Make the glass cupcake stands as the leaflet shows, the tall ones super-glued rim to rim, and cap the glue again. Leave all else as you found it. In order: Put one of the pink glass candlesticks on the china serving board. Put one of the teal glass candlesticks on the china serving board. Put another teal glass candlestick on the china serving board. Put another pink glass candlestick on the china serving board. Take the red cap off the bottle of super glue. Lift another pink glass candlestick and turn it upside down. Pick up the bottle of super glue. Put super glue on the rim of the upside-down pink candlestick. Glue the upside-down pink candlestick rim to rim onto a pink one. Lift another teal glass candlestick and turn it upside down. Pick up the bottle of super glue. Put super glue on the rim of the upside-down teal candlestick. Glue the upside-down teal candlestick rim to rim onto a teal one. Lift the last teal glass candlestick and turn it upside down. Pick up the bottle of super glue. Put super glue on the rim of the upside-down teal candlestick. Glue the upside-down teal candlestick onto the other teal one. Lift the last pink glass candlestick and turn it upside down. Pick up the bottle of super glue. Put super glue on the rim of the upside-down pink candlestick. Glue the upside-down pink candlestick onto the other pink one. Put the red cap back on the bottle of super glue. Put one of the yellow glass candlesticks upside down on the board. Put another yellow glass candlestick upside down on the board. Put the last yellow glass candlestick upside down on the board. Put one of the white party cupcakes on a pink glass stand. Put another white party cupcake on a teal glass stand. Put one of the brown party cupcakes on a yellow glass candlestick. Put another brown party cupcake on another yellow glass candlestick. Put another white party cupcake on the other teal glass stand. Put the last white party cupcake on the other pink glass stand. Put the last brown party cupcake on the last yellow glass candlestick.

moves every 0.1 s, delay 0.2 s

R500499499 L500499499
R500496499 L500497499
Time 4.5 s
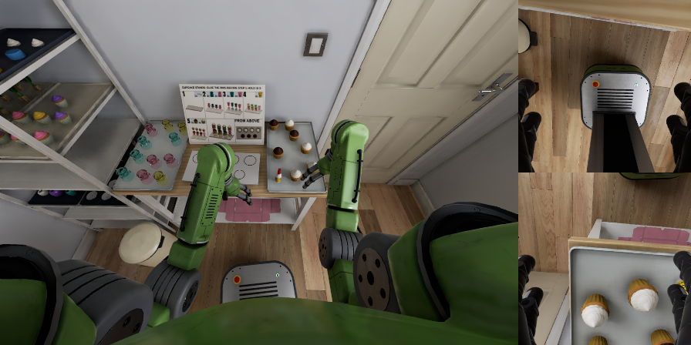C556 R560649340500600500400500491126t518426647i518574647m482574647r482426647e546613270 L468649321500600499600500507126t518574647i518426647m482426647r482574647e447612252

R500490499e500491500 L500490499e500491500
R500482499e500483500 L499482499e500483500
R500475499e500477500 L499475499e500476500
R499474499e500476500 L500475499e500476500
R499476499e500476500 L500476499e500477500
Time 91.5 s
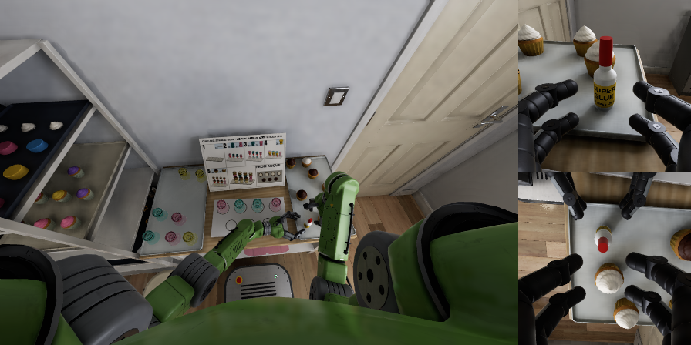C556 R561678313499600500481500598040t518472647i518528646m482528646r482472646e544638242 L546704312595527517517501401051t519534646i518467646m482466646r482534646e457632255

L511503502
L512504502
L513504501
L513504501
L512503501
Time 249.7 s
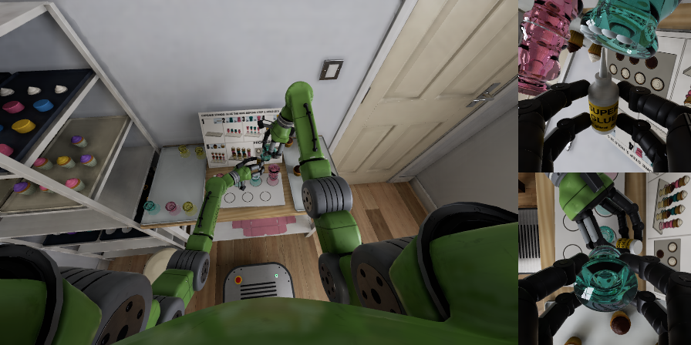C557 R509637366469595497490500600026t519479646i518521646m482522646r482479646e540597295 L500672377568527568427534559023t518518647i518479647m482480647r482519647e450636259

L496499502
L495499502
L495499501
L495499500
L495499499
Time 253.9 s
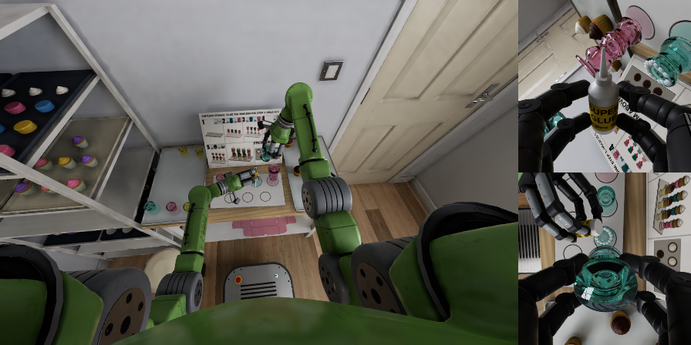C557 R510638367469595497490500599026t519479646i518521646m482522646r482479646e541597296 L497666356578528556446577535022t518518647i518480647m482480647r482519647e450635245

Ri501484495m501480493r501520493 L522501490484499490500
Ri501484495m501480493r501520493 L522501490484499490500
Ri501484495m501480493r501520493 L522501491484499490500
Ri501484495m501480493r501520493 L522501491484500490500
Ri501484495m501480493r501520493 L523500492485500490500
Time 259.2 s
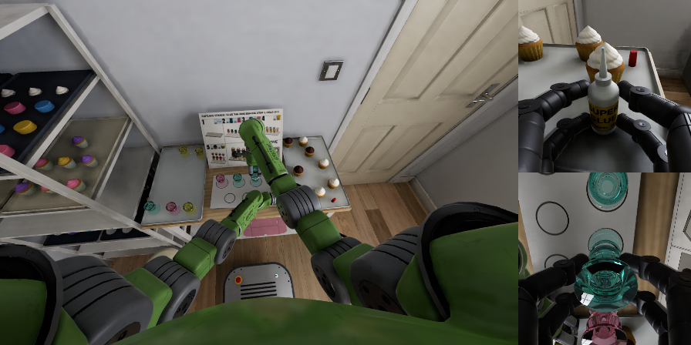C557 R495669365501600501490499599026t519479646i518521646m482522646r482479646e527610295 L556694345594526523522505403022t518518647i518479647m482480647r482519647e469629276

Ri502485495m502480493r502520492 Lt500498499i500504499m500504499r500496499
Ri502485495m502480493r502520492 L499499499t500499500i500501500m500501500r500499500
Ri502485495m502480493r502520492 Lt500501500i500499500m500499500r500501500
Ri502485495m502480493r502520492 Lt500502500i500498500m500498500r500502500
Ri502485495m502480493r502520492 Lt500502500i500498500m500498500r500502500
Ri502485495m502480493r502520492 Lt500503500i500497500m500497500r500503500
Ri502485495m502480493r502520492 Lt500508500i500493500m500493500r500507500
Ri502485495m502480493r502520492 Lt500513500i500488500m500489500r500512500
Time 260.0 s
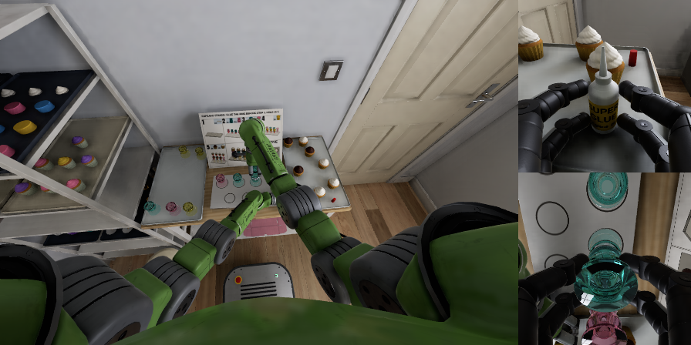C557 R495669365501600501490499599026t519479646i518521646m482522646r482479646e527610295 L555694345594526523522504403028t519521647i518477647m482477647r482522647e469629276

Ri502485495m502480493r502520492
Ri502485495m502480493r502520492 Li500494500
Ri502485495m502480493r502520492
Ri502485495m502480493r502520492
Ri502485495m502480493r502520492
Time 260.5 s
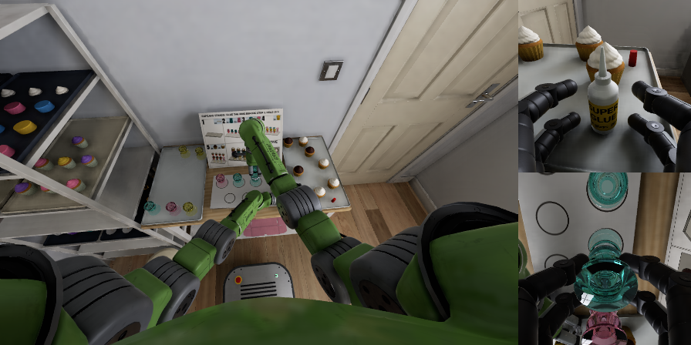C557 R495669365501600501490499599026t519479646i518521646m482522646r482479646e527610295 L555694345594526523522505403052t519533647i518466647m482467647r482534647e469629276

Ri502485495m502480493r502520492
Ri502485495m502480493r502520492
Ri502485495m502480493r502520492
Ri502485495m502480493r502520492
Rt499511496i502485495m502480493r502520492
R500500499i502485495m502480493r502520492
R500501499i502485495m502480493r502520492
R500502499i502485495m502480493r502520492
R500503499i502485495m502480493r502520492
R499502499i502485495m502480493r502520492
R499502499i502485495m502480493r502520492
R500501499i502485495m502480493r502520492
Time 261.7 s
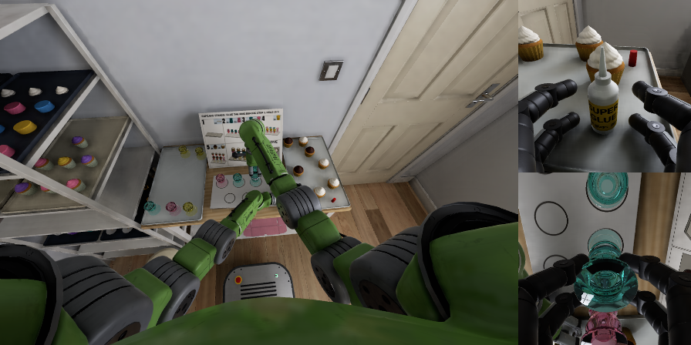C557 R495671365501600501490499599026t519479646i518521646m482522646r482479646e527611295 L555694345594526523522505403052t519533647i518466647m482467647r482534647e469629276

R501501499i502485495m502480493r502520492
R501501499i502485495m502480493r502520492
R500502498i502485495m502480493r502520492
R500501499i502485495m502480493r502520492
R500501499i502485495m502480493r502520492
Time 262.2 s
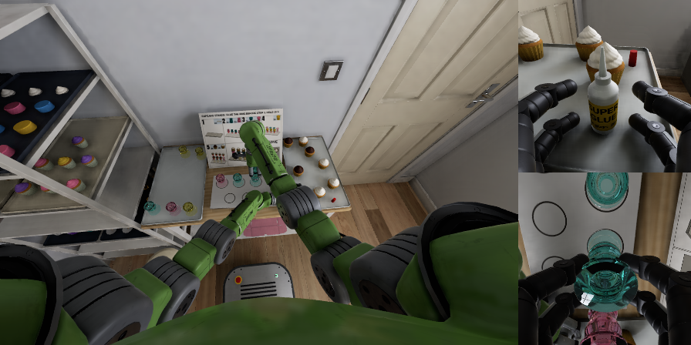C557 R495672365501600501490499599026t519479646i518521646m482522646r482479646e527611295 L556694345594526523522505403052t519533647i518466647m482467647r482534647e469629276

R500501499i502485495m502480493r502520492
R500502499i502485495m502480493r502520492
R500499499i502485495m502480493r502520492
Ri502485495m502480493r502520492
Ri502485495m502480493r501520492
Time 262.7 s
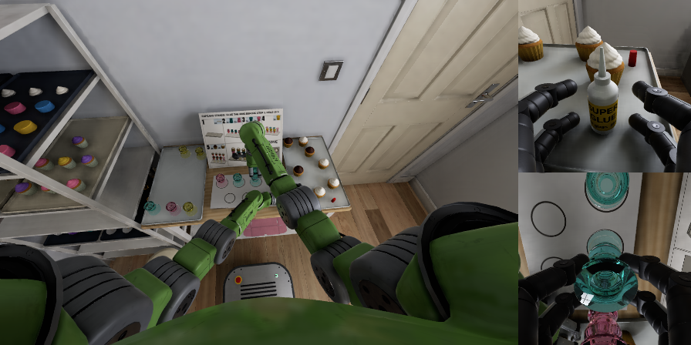C557 R495673365501600501490499599026t519479646i518521646m482522646r482478646e527611295 L555694345594526523522505403052t519533647i518466647m482467647r482534647e469629276

Ri502485496m502480493r501520493
Ri502485496m501480493r501520493
Ri502485496m501480493r501520493
Ri502485495m501480493r501520492
R500500499i501485495m501480493r501520492
Ri501485495m501480493r501520492
R500501499i501485495m501480493r501520492
Ri501485495m501480493r501520492
R500502499i501485495m501480493r501520492
Ri501485496m501480493r501520493
Ri501485496m501480493r501520493
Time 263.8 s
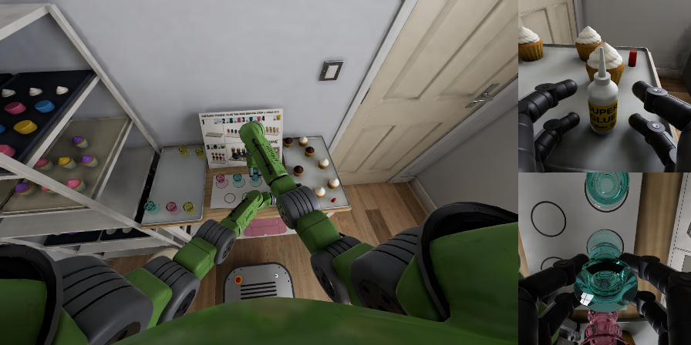C557 R495673365501600501490499599026t519479646i518521646m482522646r482478646e527611295 L555694345594526523522505403052t519533647i518466647m482467647r482534647e469629276

Ri501485496m501480493r501520493
Ri501485495m501480493r501520493
R500501499i501485495m501480493r501520493
Ri501485495m501480493r501520493
Ri501485495m501480493r501520493
Ri501485495m501480493r501520493
Ri501485495m501480493r501520493
Ri501485495m501480493r501520493
Ri501485495m501480493r501520493
Ri501485495m501480493r501520493
Ri501485495m501480493r501520493
R500502499i501485495m501480493r501520493
Ri501485495m501480493r501520493
Ri501485495m501480493r501520493
R500501499i501485495m501480493r501520493
hold
R500502499
hold
hold
hold
R500501499
hold
hold
R500502498
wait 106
Rr500519494
hold
hold
hold
hold
hold
hold
hold
hold
hold
hold
hold
hold
hold
hold
hold
hold
hold
hold
hold
hold
hold
hold
hold
hold
hold
hold
hold
hold
hold
hold
hold
hold
hold
hold
hold
hold
hold
hold
hold
hold
hold
hold
hold
hold
hold
hold
R500501499
R501500499
R501499498
hold
R500498499
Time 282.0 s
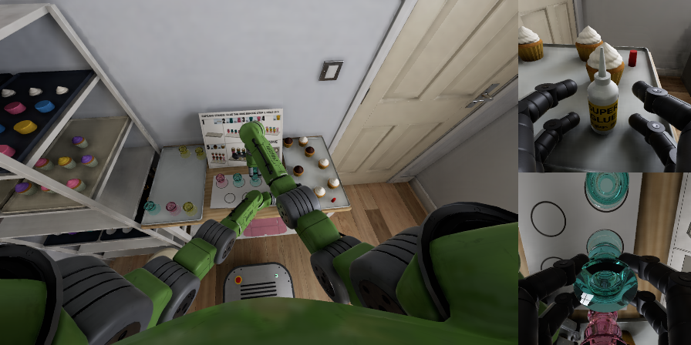C557 R495673365501600501490499599026t519479646i518521646m482522646r482478646e527611295 L555694345594526523523505403052t519533647i518466647m482467647r482534647e469629276

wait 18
R500499499
R499500499
hold
R500501498
hold
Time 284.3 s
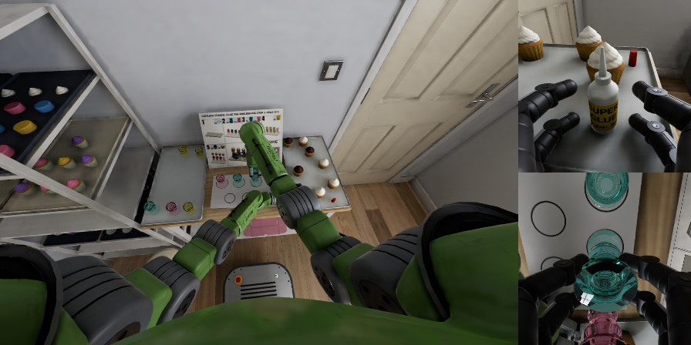C557 R495673365501600501490499599026t519479646i518521646m482522646r482478646e527611295 L555694345594526523522505403052t519533647i518466647m482467647r482534647e469629276

R500499499
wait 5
Rt500508498i499488496m499484495r499514496
Rt500503499i500496499m500494499r500505499
Rt500499500i500501500m500501500r500499500
Rt500499500
Rt500499500i500502500m500502500r500498500
Rt500498500i500503500m500502500r500497500
Rt499494500i500508500m500506500r500493500
Rt499487500i500515501m500513500r500486501
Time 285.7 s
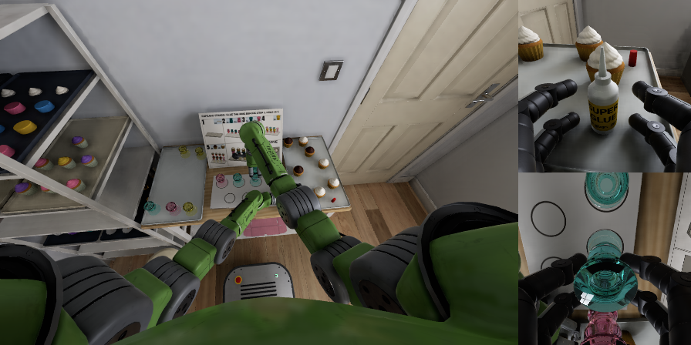C557 R495673365501600501490499599031t519476646i518523646m482525646r482477646e527611295 L555694345594526523522505403052t519533647i518466647m482467647r482534647e469629276

Rt500483500i500519500m500519499r500481500
Rt500488500i500513500m500513500r500487500
Ri500506500m500506500r500494500
Rt500499500
hold
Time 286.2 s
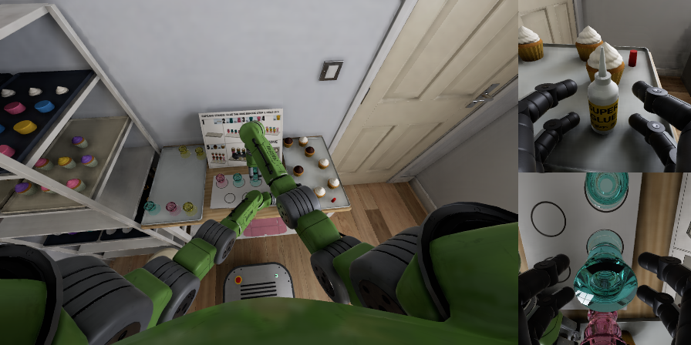C557 R495672365501600501490499599066t518459646i518541646m482541646r482459646e527611295 L555694345594526523522505403052t519533647i518466647m482467647r482534647e469629276

hold
R500498498 L498498498
R500497498 L496497498
R500495499 L493496497
R500493499 L490495497
R500491499 L487494496
R500490498 L485491495500501500500
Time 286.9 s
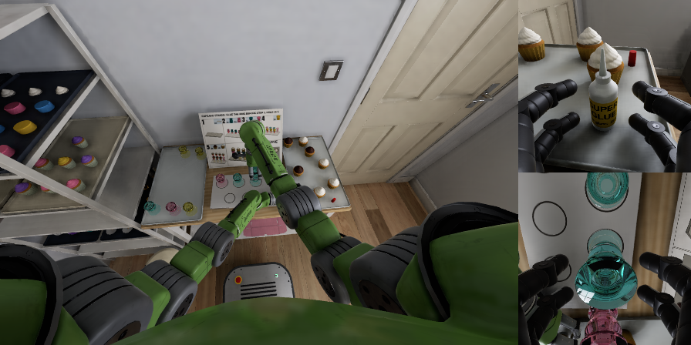C557 R495670365501600501490499599066t518459646i518541646m482541646r482459646e527611295 L552692344594526523523504403052t519533647i518466647m482467647r482534647e466629274

R499488498 L483489494499502500500
R500488499 L480486494498503501500
R500489499 L474484494498505502500
R501489500 L468483493498506503500
R501489499 L463484494498508504500
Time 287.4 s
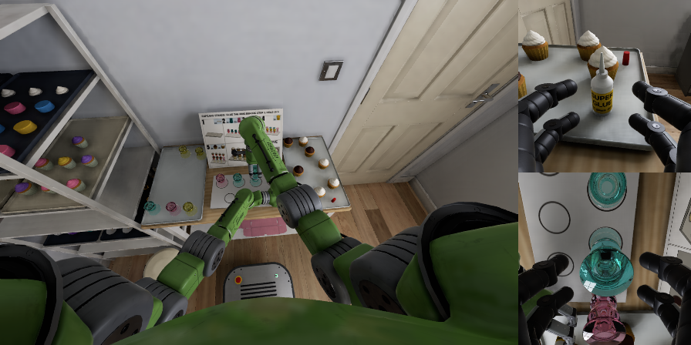C557 R495665365501600501490499599066t518459646i518541646m482541646r482459646e527608295 L543687341594528518518503402052t519533647i518466647m482467647r482534647e460628267

R501488499 L459486494498509506500
R501487499 L456487494499509508500
R502487499e499497502 L454489494500510509500e489487504
R503486499 L453491494500510509500
R503487499 L453492495499509509500
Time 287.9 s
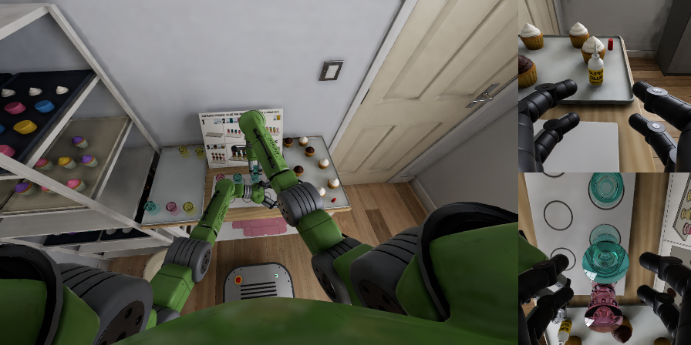C557 R495659365501600501490499599066t518459646i518541646m482541646r482459646e527606295 L521680338592540504504502400052t519533647i518466647m482467647r482534647e453623265

R504487499 L452491497499508509500
R504487499500500501500 L452490501500506509500
R504488499500500504500 L452491504500504510500
R505490498499500506500 L451492505500503510500
R505492497498500511500 L451492506501503510500
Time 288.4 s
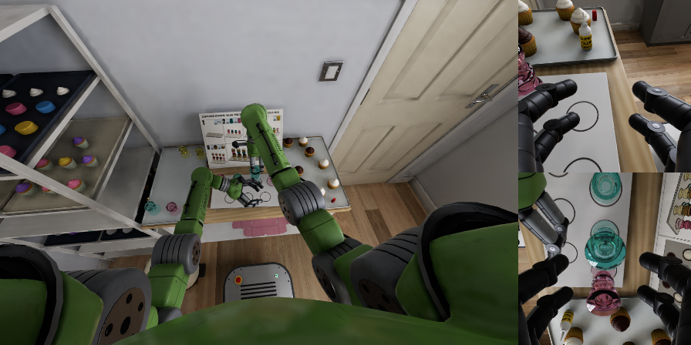C557 R497653365498600501490498599066t518459646i518541646m482541646r482459646e528604295 L495677337584554494492501400052t519533647i518466647m482467647r482534647e448619267

R505494496498500515500 L451491507501503510500
R506496495498500517500 L451490507501503510500
R506496494498500518500 L452491505501503510500
R506496494498500519500 L452491504501502511500
R506497494498500519500 L451491504501501511500
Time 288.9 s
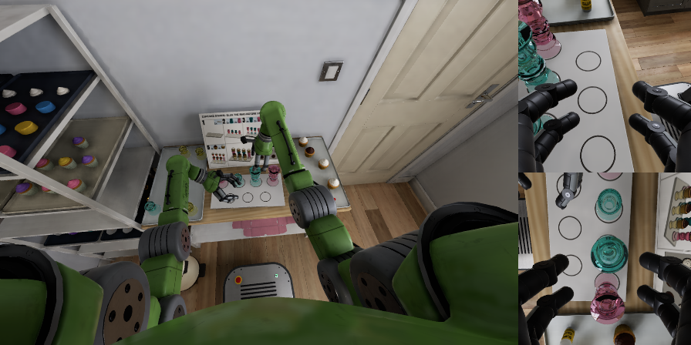C557 R499650363473596498490499600066t518459646i518541646m482541646r482459646e536606292 L468673341573568492488501401052t519533647i518466647m482467647r482534647e441613272

R506497494498500520500 L450492504501500512500
R506497495498500520500 L449494503501499514500
R506497495498500519500 L450494501501498516500
R506498494498500519500 L450493499501497517500
R506498494498500519500 L450493498501497517500
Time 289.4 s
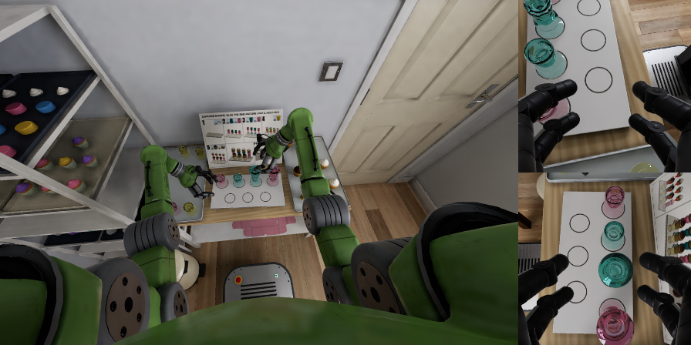C557 R501648361441581496491499600066t518459646i518541646m482541646r482459646e545609288 L441670343556583494489500401052t519533647i518466647m482467647r482534647e435608275

R506497494498500519500 L449494498501497517500
R505498494498500519500 L450495499501497517500
R505499495498500520500 L451497498501497517500
R505498495498499520500 L453500496501496516500
R505497495498499519500e505502504 L456502492501496515500e495511497
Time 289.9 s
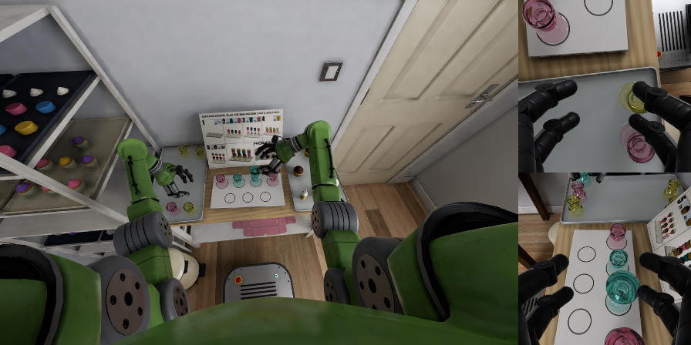C557 R503646358415552493491499600066t518459646i518541646m482541646r482459646e551613286 L411669342527596499496500400052t519533647i518466647m482467647r482534647e431607274

R505498494498500519500e507508502 L458505488501497514500e498508498
R505499493498500519500 L459508484500497514500
R505499493498500519500 L459508482500496513500
R504498494498500519500 L460510481500496513500
R504498495499500517500 L462511483499497512500
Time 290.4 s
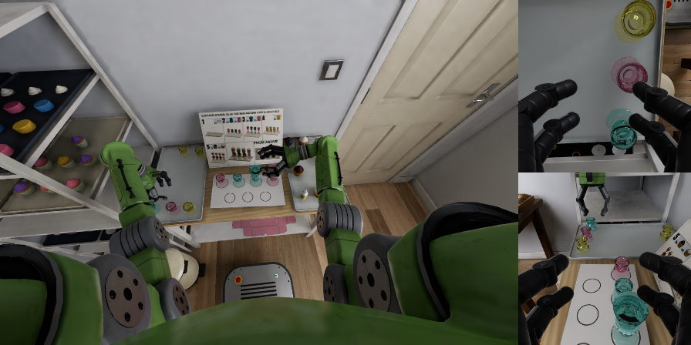C557 R505643355402520491491499600066t518459646i518541646m482541646r482459646e554615286 L388671334504600500504500400052t519533647i518466647m482467647r482534647e429610271

R503499496499500515500 L466512485499497511500
R502499497499500511500 L474513489500498509500
R501499497499500507500 L483514492500499506500
L492513496
L498510499
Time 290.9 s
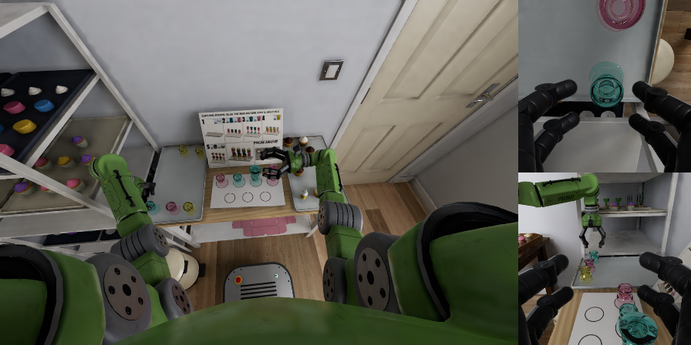C557 R506642354400500491491499600066t518459646i518541646m482541646r482459646e556617288 L374678329490600499508499400052t519533647i518466647m482467647r482534647e427616268

L501507499501500501500
L501504500
L501502499
hold
hold
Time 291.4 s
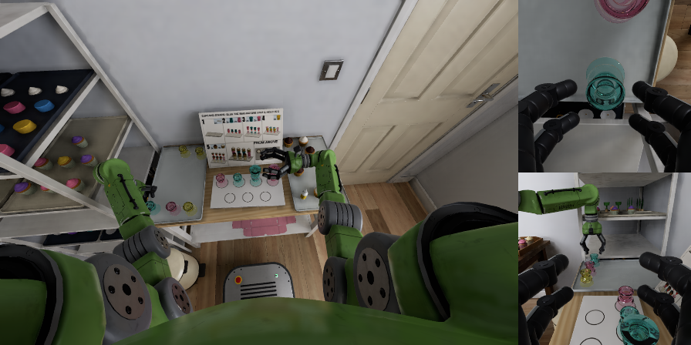C557 R506642354400500491491499600066t518459646i518541646m482541646r482459646e556617288 L373681329489599499508500400052t519533647i518466647m482467647r482534647e428617268

hold
hold
L501499500
R501499499 L502499500
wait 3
L500501499
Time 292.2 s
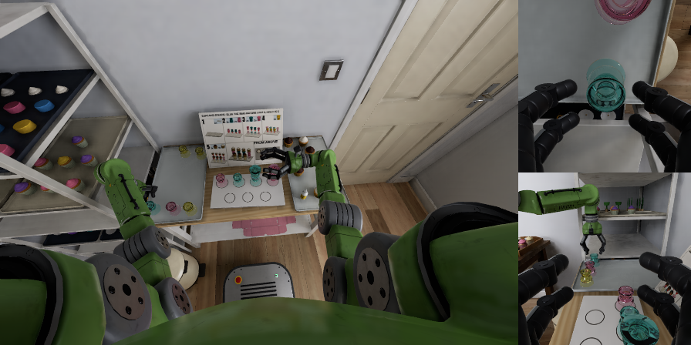C557 R506642354400500491491499600066t518459646i518541646m482541646r482459646e556617288 L373681329489599499508500400052t519533647i518466647m482467647r482534647e428617268

L500502499
L501505499
L501507499
L500510499
L499511499
L499510499
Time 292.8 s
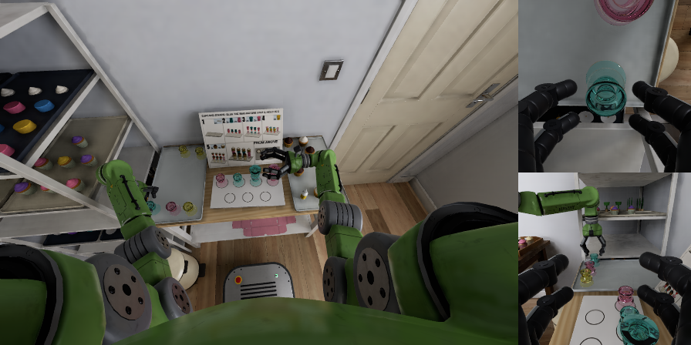C557 R506642354400500491491499600066t518459646i518541646m482541646r482459646e556617288 L373684329489599499508500400052t519533647i518466647m482467647r482534647e428618268

L499508499
L500506499
L500504499
hold
hold
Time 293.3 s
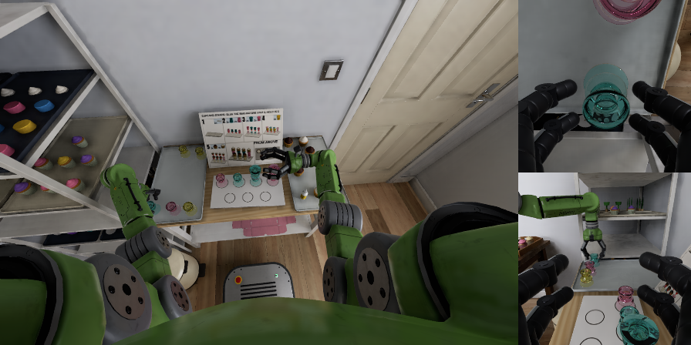C557 R506642354400500491491499600066t518459646i518541646m482541646r482459646e556617288 L373689329489599499508500400052t519533647i518466647m482467647r482534647e427620268

L501499499
hold
Lt500496500i500503500m500504500r500497500e499506502
Lt500494500i500505500m500506500r500494500
Lt500494500i500505500
Lt500494500i500506500m500506500r500494500
Lt500494500i500506500m500506500r500494500
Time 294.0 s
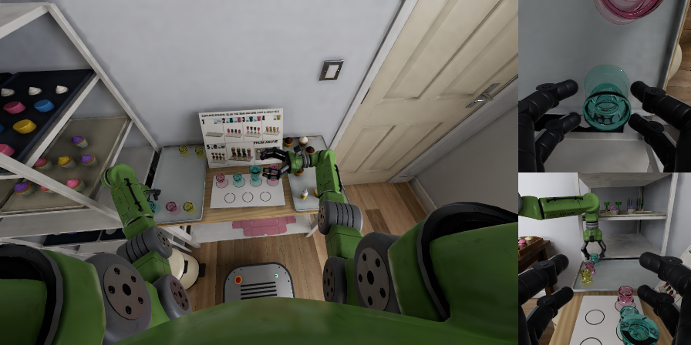C557 R506642354400500491491499600066t518459646i518541646m482541646r482459646e556617288 L373689329489599499508500400045t519529647i518469647m482470647r482530647e427620268

Lt500494500i500506500m500506500r500494500
Lt500494500i500506500m500506500r500494500
Lt500494500i500506500m500506500r500494500
Lt500494499i500506499m500506499r500498499
Lt500499499i500506499m500507499
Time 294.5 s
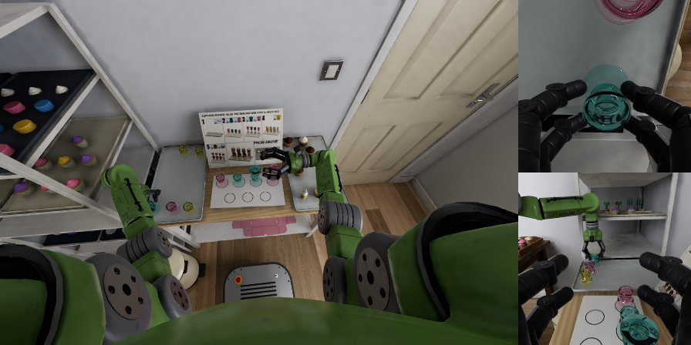C557 R506642354400500491491499600066t518459646i518541646m482541646r482459646e556617288 L373689329489599499508500400028t519521647i518477647m482478647r482523647e427620268

Li500506499m500502499
hold
Li500504501
Lt500495498i500505498m500509497r500493498
Lt500490496i500512495m500516494r500485495
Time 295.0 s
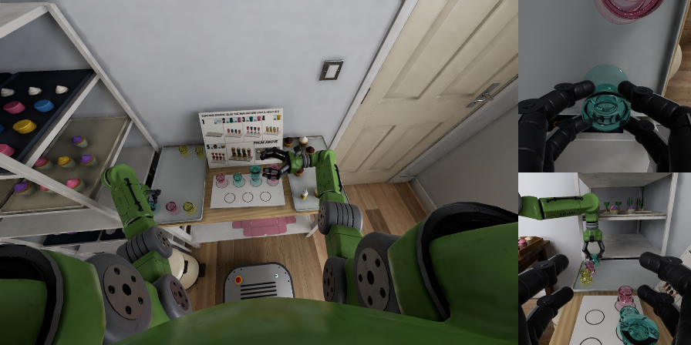C557 R506642354400500491491499600066t518459646i518541646m482541646r482459646e556617288 L373689329489599499508500400020t519520647i518483646m482481647r482523647e427620268

Li500513494m500516494r500485495
Lm500514495
Lt500492498
Lm500514495
Lr500486496
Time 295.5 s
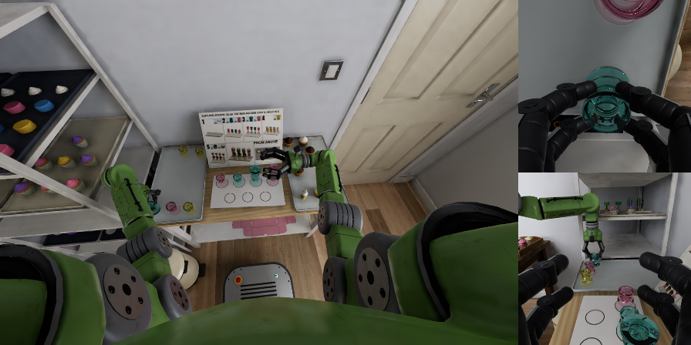C557 R506642354400500491491499600066t518459646i518541646m482541646r482459646e556617288 L373689329489599499508500400015t519516646i518485646m482483646r482520646e427620268

hold
Lt499492497i500513494m500516494r500485495
L501496499i500514494
L501493499t499491497
L501487500i500514494m500517494r500485495
L501482500m500517493r500484494
L502476500t500490496i500516493m500519492r500483494
L502474499t500489496i500517493m500520492r500482494e500495501
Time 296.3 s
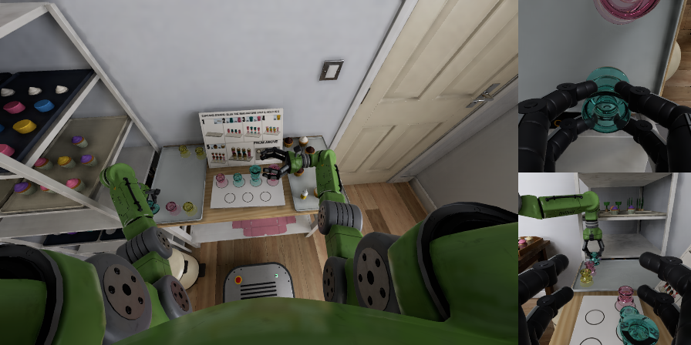C557 R506642354400500491491499600066t518459646i518541646m482541646r482459646e556617288 L373686329489599500508500400015t519516646i518485646m482484646r482520646e428619268

L503473499
L504474500499500498500
L511476502500500495500r500481493
L519479505501500492500
L528482507501500487500
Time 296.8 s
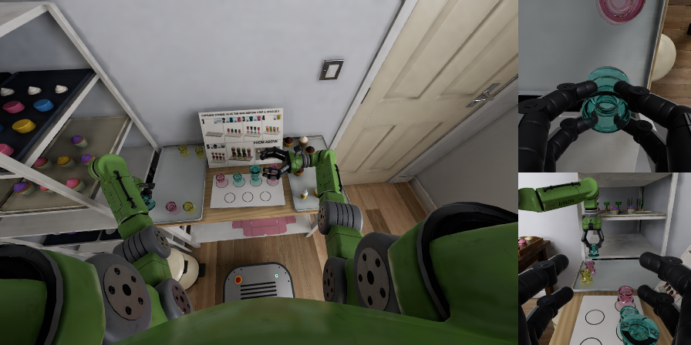C557 R505642353400500491491499600066t518459646i518541646m482541646r482459646e555617287 L374673329490600499508500400014t519515646i518486646m482484646r482520646e427615268

L534485509501500484500
L539487510501500482500
L541489510501500480500
L542489510501500479500
L543488511502500480500
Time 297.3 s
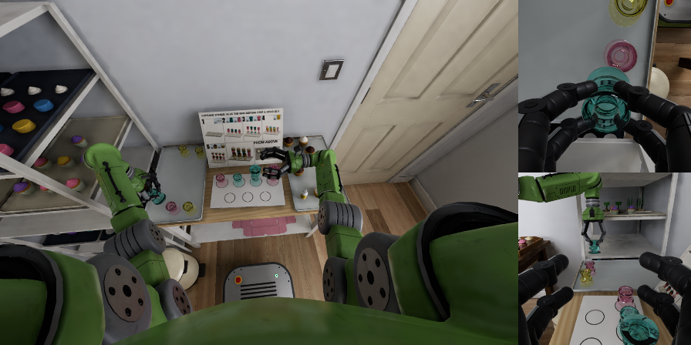C557 R505642353400500491491499600066t518459646i518541646m482541646r482459646e555617287 L391665334515599502508500400014t519515646i518486646m482484646r482520646e426607270

L543488511502500480500
L544489511502500479500e499492507
L544489511502500479500
Re500499502 L544488512502500480500e501500507
L543489510501500481500
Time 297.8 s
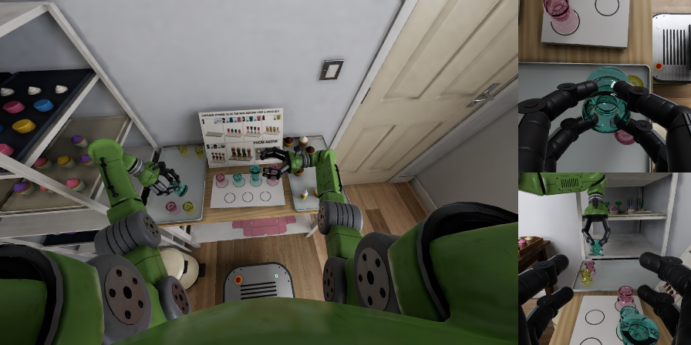C557 R505642353400500491491499600066t518459646i518541646m482541646r482459646e555617287 L415659340549587505508501400013t519515646i518486646m482484646r482520646e426601272

L541490508501499481500
L540490507502499481500
L539490506502500481500
L539491505502500481500
L540492505502500481500
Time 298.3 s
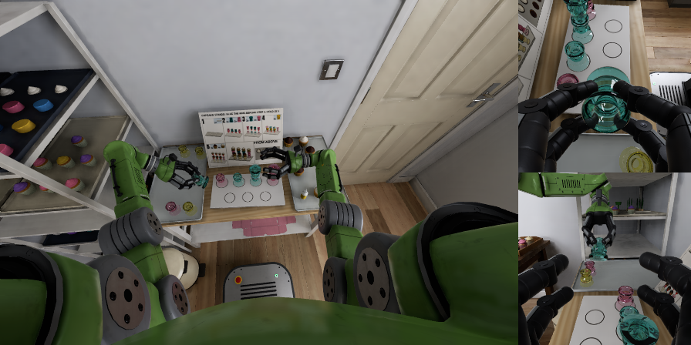C557 R505642353400500491491499600066t518459646i518541646m482541646r482459646e555617287 L437653345574566507508501400013t519515645i518486646m482484646r482520646e428601274

L540492506502500481500
L540492506501500481500
L540492506501500482500
L540492506502499482500
L540493506502499482500t499490496i501516493m501519491r501482493
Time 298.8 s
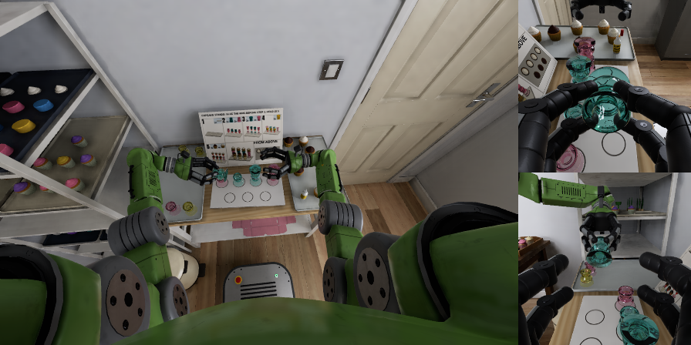C557 R505642353400500491491499600066t518459646i518541646m482541646r482459646e555617287 L458648349592539508508501400013t519515645i518486646m482484646r482520646e432603276

L539494506502500482500
L536494506501500483500
L531495505501499486500
L522496503501499490500
L514497500501499493500
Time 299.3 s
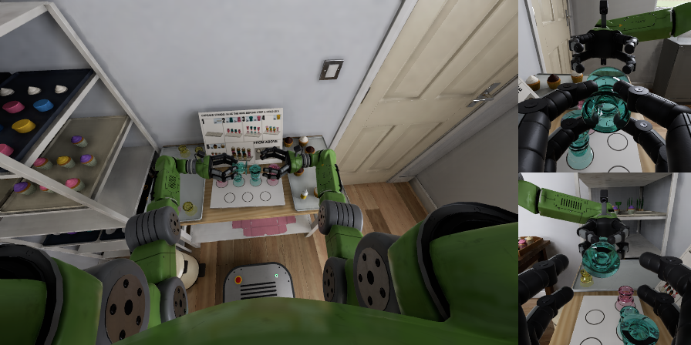C557 R505642353400500491491499600066t518459646i518541646m482541646r482459646e554617287 L478643352599509508508501400013t519515645i518486646m482485646r482520646e437608278

L507498499
L502499498500500499500i501516494m501520491r501482494
L500499499i501516494m501520491r501482494
L500499499i501516494m501520491r501482494
Li501516494m501520491r501482494
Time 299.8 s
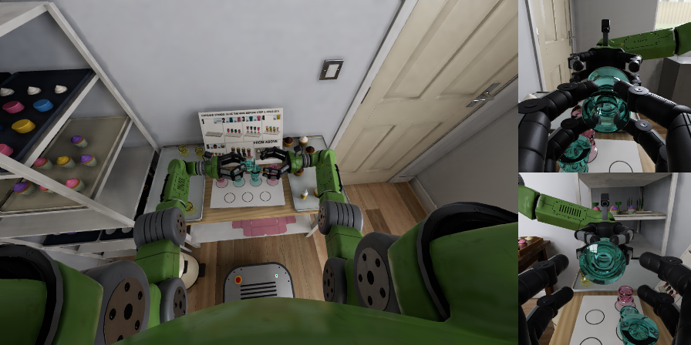C557 R505642353400500491491499600066t518459646i518541646m482541646r482459646e554617287 L483642353600501509509501400013t519515645i518486646m482485646r482520646e438609279

R499499499500500499500 Li501515494m501520491r501482494
R497499498500501498500 Li501515494m501520491r501482494
R493499496501502496500 Li501515494m501520491r501482494
R489498495501502494500 Li501515494m501520491r501482494
R487498495501503494500 Li501515494m501520491r501482494
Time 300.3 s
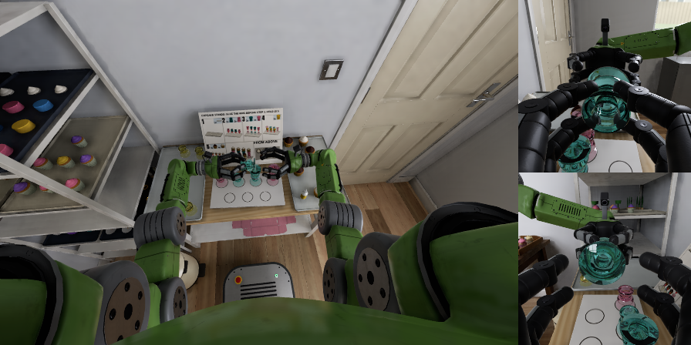C557 R504642353400502492492499600066t518459646i518541646m482541646r482459646e554617285 L484642353600501509509501400013t519515645i518486646m482485646r482520646e438609279

R486498496500503494500 Li501515494m501520491r501482494
R486499497500502496500 Li501515494m501520491r501482494
R487500498500501498500 Li501515494m501520491r501482494
R488501498 Li502515494m501520491r502482494
R490500498 Li502515494m502520491r502482494
